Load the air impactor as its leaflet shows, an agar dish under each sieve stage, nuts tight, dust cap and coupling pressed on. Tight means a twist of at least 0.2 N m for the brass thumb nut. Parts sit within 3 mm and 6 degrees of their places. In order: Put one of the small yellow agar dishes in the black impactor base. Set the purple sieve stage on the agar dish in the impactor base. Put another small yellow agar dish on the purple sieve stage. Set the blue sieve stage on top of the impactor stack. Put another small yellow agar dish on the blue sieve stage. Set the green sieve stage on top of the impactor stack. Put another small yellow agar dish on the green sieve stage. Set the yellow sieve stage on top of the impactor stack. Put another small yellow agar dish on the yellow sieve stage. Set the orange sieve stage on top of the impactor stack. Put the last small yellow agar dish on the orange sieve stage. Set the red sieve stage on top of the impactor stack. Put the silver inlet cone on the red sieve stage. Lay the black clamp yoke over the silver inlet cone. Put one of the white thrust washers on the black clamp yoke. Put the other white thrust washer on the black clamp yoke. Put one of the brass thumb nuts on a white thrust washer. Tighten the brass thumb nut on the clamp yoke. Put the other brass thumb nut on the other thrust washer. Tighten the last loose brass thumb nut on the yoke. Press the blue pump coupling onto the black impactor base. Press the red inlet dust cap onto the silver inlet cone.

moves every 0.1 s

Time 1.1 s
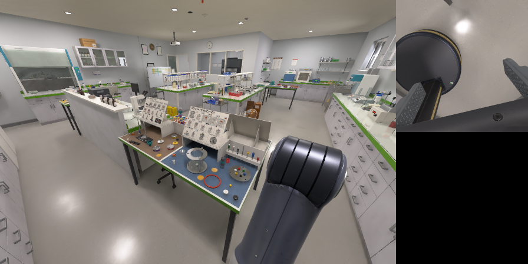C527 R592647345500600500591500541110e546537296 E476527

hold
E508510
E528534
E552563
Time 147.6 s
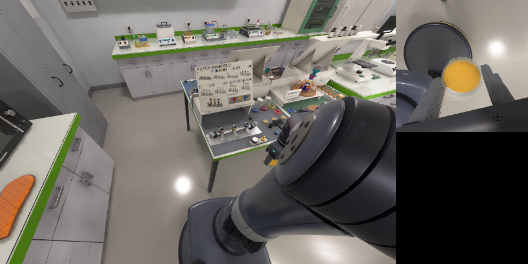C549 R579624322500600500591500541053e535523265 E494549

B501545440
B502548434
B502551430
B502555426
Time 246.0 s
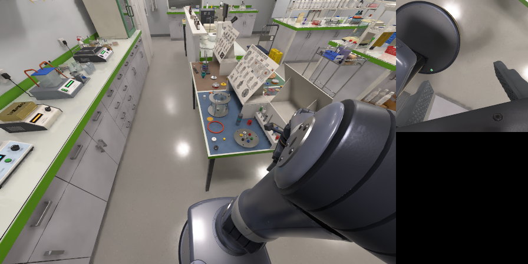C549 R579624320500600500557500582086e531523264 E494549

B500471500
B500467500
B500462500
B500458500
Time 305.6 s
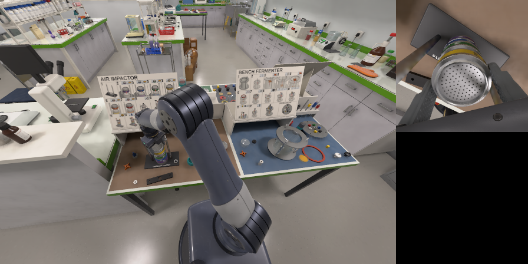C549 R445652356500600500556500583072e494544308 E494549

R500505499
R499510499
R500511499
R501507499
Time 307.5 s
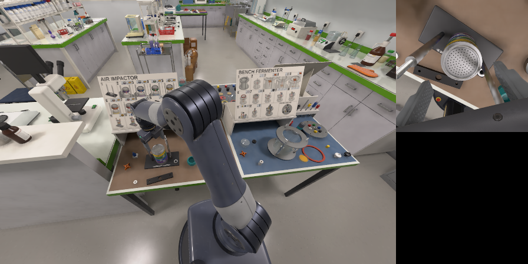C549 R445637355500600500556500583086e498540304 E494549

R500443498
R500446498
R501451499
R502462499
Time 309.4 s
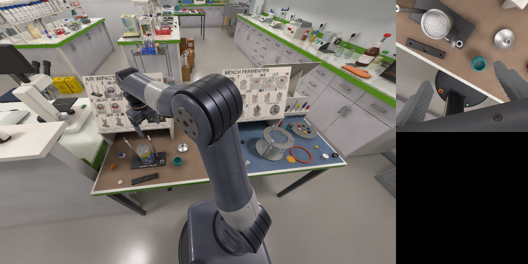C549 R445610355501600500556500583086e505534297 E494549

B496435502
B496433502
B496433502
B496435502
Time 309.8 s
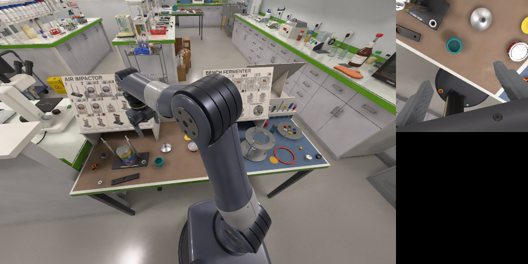C549 R445610355501600500556500583086e504534297 E494549

B496439502
B497445502
B497450502
B497459501
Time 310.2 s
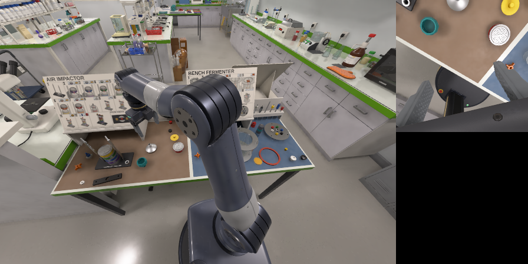C549 R445610355500600500556500583086e504534297 E494549

B498468501
B499479501
B500490500
hold
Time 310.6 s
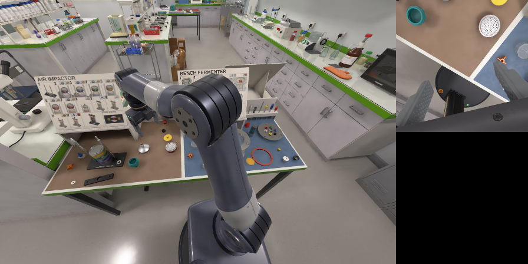C549 R445610355500600500556500583086e503534297 E494549

hold
hold
hold
R514501499500499501500
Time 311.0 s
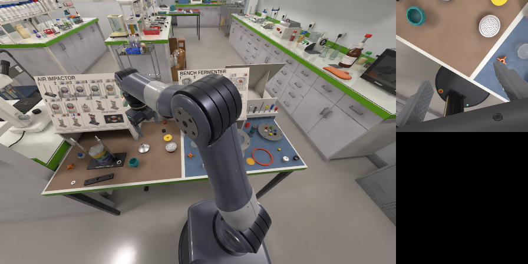C549 R445610355501600500556500583086e504534297 E494549

R528504499500498501500
R542505499501497501500
R551507499501495501500
R554506500501495501500
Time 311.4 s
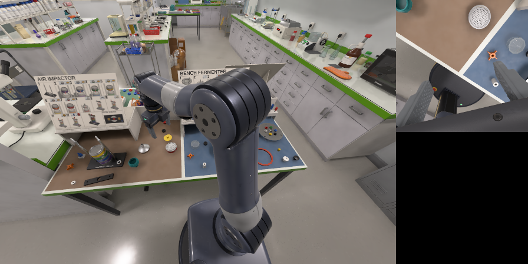C549 R461613355499600500552500586086e514529292 E494549

R555505501500495501500
R555504501500495501500
R555505499501496501500
R553506498501496501500
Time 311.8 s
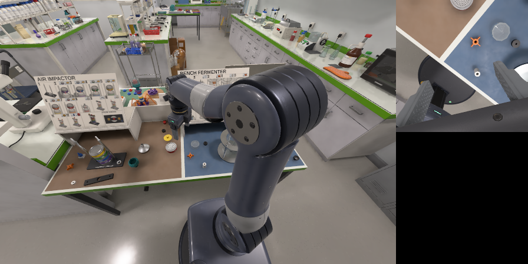C549 R484615355496600501545501589086e525525286 E494549

R554507499501495501482
R554507499501495501500
R555507498500495501500
R554507499500495501500
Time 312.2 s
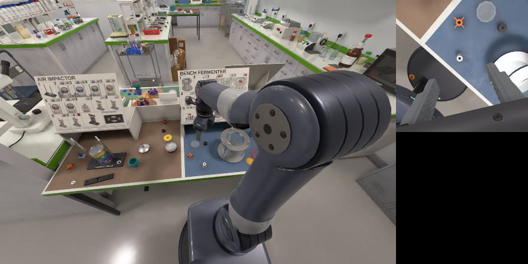C549 R508618354494600501539501592068e532524280 E494549

R553508500501496501500
R553508500501496500500
R554507500501495500500
R555507500500495501500
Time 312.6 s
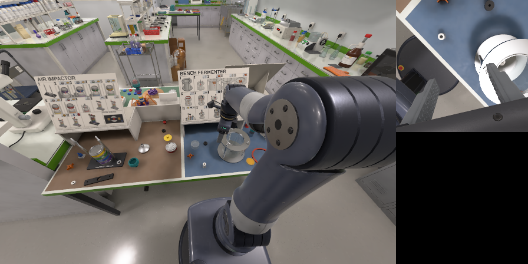C549 R531622354492600502532501595068e535524278 E494549

R554508499500496501500
R554508499501495500500
R554507498501495500500
R554507499500495501500
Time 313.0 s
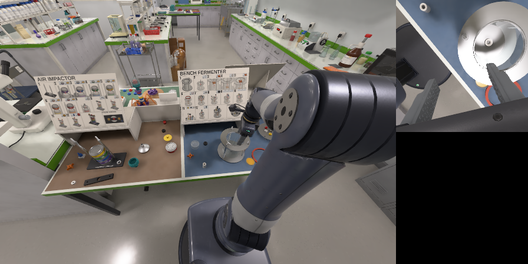C549 R554625353489599502525500597068e540524282 E494549

R554508500500495501500
R551514500501495501500
R548522500501495501500
R538533500500495501500
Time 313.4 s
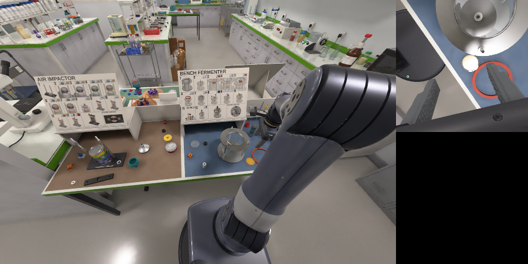C549 R576632353486599502517500598068e549527290 E494549

R526542501500494501500
R514549500500494500500
R504551499500495500500
R499549499501496501500
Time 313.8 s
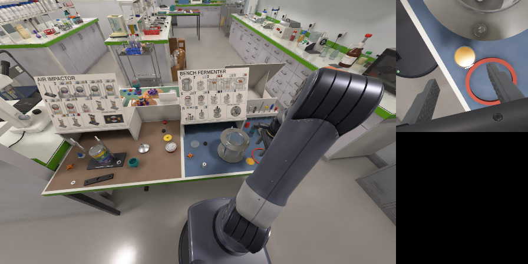C549 R583652353484599501509501600068e559534303 E494549

R499545499501496501500
R500536499500497501500
R499526500500498500500
R500513500
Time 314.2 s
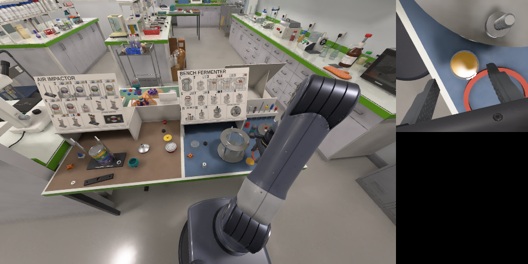C549 R582668352483599500504500600068e565541312 E494549

hold
hold
hold
R500510500500498501500
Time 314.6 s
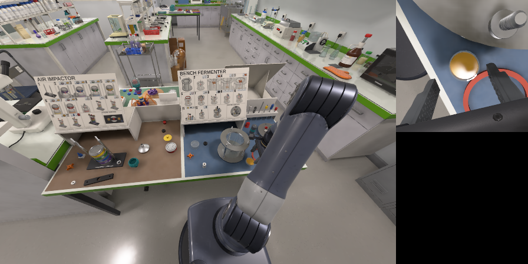C549 R583669353483599501504500600068e566542313 E494549

R500520501500497501500
R500523501500497500500
R499521500
R499519500
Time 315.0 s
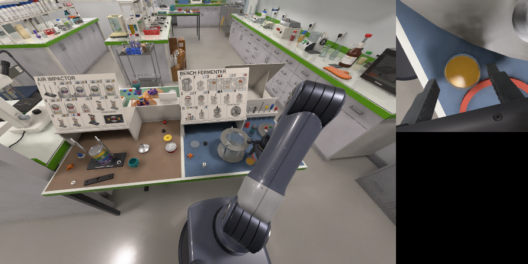C549 R582679353483598500500500600068e569547318 E494549

R499515500
R500509500
R500503499
hold
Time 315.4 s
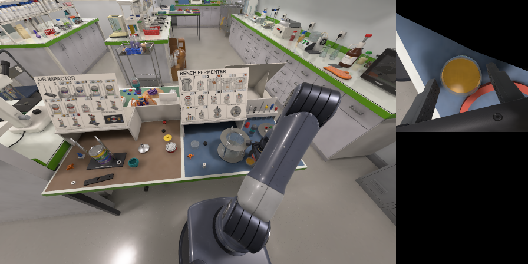C549 R582683353483598500500500600068e571550321 E494549

hold
R500499500500500500482
hold
hold
hold
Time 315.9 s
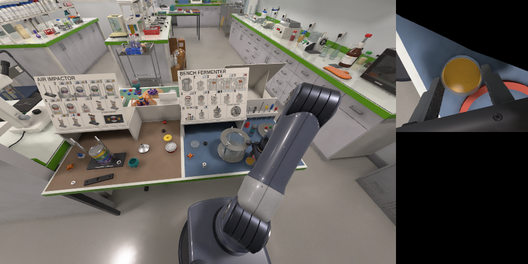C549 R582683353483598500500500600053e571550321 E494549

R500498499
R499487499
R499476499
R499474499
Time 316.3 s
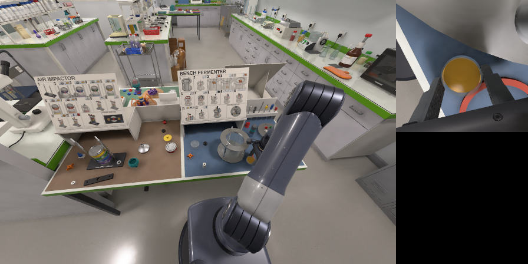C549 R582677353483599500501500600053e569547318 E494549

R499478499
R499487499
hold
hold
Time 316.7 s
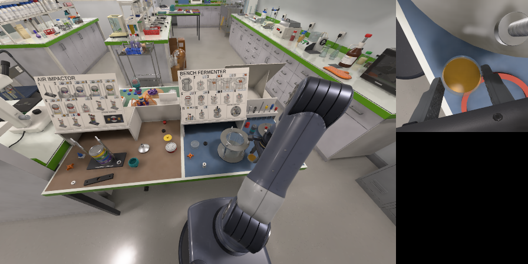C549 R582672353483598500500500600053e567543314 E494549

hold
R500499500
hold
R500493500
R500483500
R501470499
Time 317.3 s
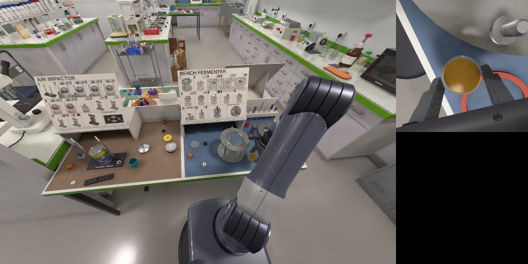C549 R582668353483598500501500600053e565541312 E494549

R501459499
R501453499
R500451498
R501452498
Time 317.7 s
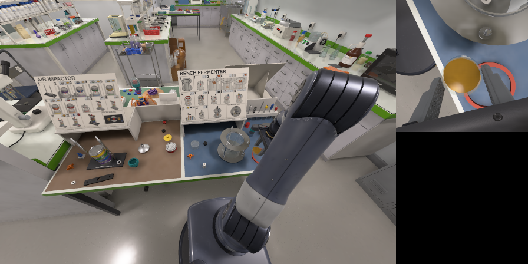C549 R583649353483599500501500600053e558533301 E494549

R501454499
R501460501
R501471501
R500484501
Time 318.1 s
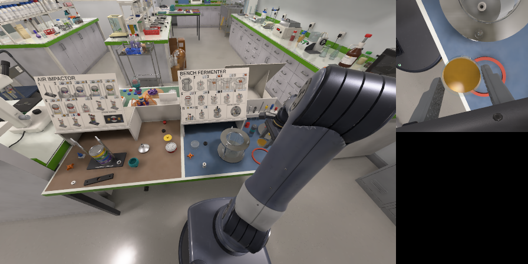C549 R583632353483599500501500600053e553529294 E494549

R500494500
hold
hold
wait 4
R499500500
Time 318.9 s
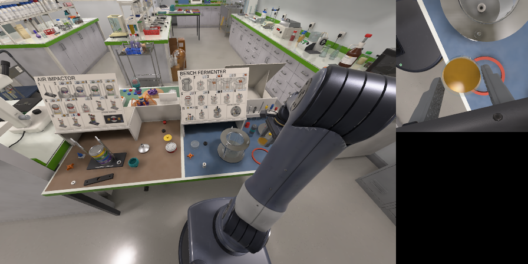C549 R583630353483598500501500600053e553529293 E494549

hold
hold
hold
B500503500
B500511500
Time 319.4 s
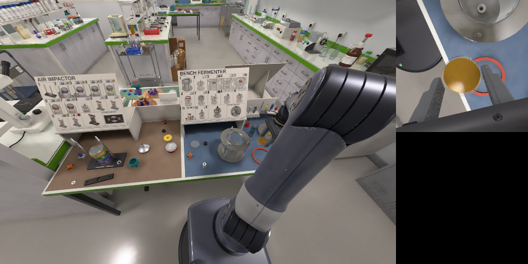C549 R583631353482598500500500600053e553529293 E494549

B500523500
B500535500
R498499499 B500545500
B500552500
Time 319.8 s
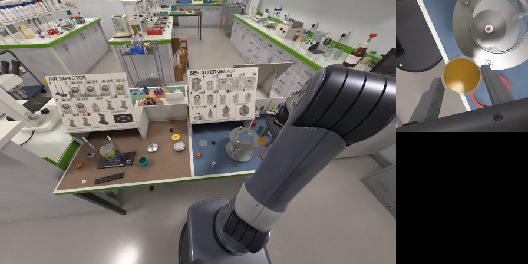C549 R583631353483598500500500600053e555529294 E494549

B500558500
B500563499
B500565499
B499565500
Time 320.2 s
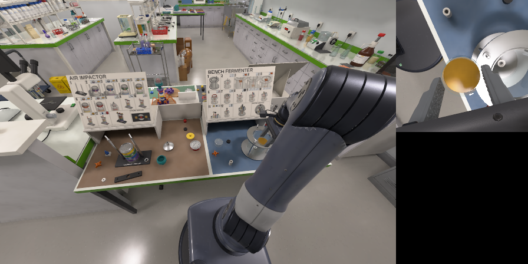C549 R583631353483598500500500600053e556529294 E494549

B499561500
B500554500
B500547500
B500537500
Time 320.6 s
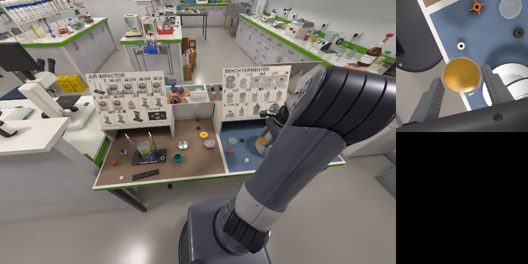C549 R583630353483599500501500600053e555529293 E494549

B500527500
B500516500
hold
hold
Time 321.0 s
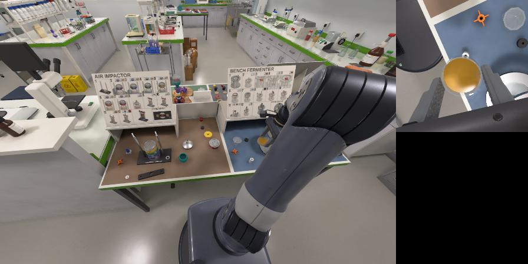C549 R583630353483599500501500600053e553529293 E494549

hold
hold
hold
R487498499
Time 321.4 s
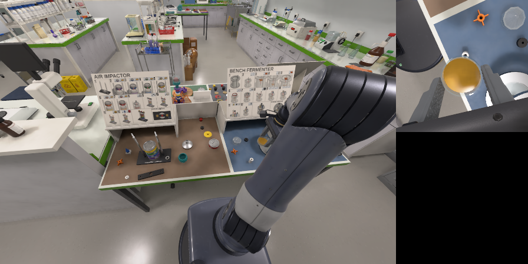C549 R583631353483598500501500600053e553529293 E494549

R472496500
R458493501500501500500
R451492502
R447492502
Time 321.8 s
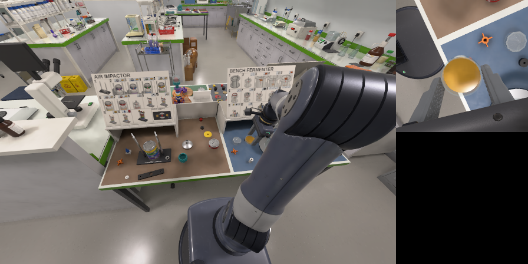C549 R564628354483599500501500600053e545526289 E494549

R447493502
R447493503500501501500
R447493504
R445493503
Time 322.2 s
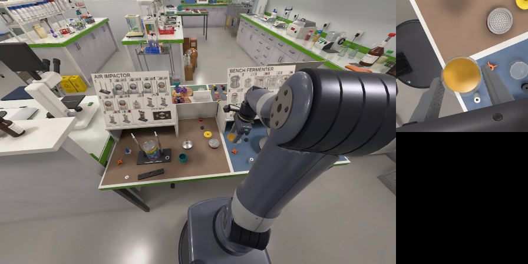C549 R541625355483599500502501600053e539525284 E494549

R444492503500501501500
R446492502
R447491502
R447491502500501501500
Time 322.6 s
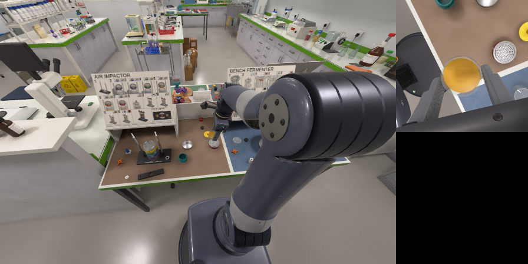C549 R517621356483599500503501600053e534524282 E494549

R447492503
R446492504
R446492504500501500500
R447492504
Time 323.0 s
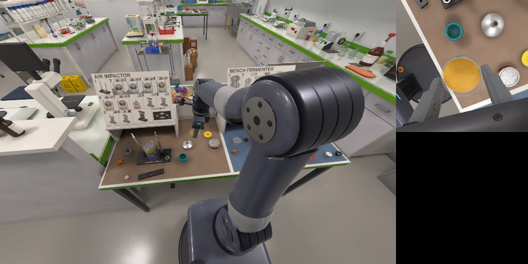C549 R494618358484599500505501600053e529525284 E494549

R446493504
R447493503500501501500
R447493503
R446492503
